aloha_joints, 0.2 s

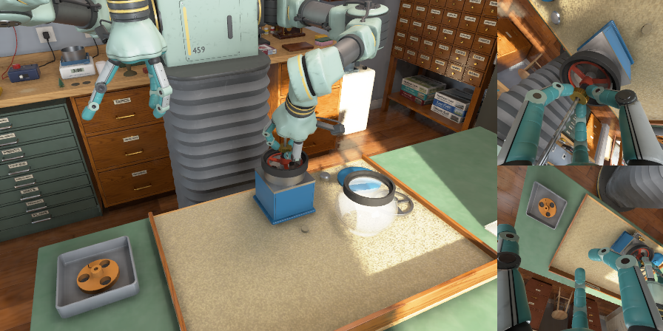R joints 112 41 -91 96 -117 126 99, 497 -222 1136, 0 0 -100, -6 100 0, 82, tips 0 -101 137, 20 12 146, -20 11 146. L joints 90 15 -96 75 -109 125 12, 459 65 968, -47 4 -88, 88 -8 -47, 24, tips 0 19 145, 18 -10 146, -18 -9 145. Torso joints 380. Base. Camera 1120 -247 1393, -80 26 -55, 33 94 -3
[1.579, 0.259, -1.672, 1.311, -1.905, 2.188, 0.213, 0.17, 0.000, 0.019, 0.145, 0.018, -0.010, 0.146, -0.018, -0.009, 0.145, 1.947, 0.711, -1.592, 1.668, -2.038, 2.193, 1.724, 0.58, 0.000, -0.101, 0.137, 0.020, 0.012, 0.146, -0.020, 0.011, 0.146, 0.380, 0.000, 0.000, 0.000]

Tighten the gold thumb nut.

[1.679, 0.137, -1.840, 1.310, -1.929, 2.210, -0.238, 0.06, 0.000, 0.009, 0.141, 0.002, -0.001, 0.138, -0.002, -0.002, 0.137, 1.947, 0.712, -1.591, 1.669, -2.038, 2.193, 1.724, 0.58, 0.000, -0.101, 0.137, 0.020, 0.011, 0.146, -0.020, 0.011, 0.146, 0.380, 0.000, 0.000, 0.000]
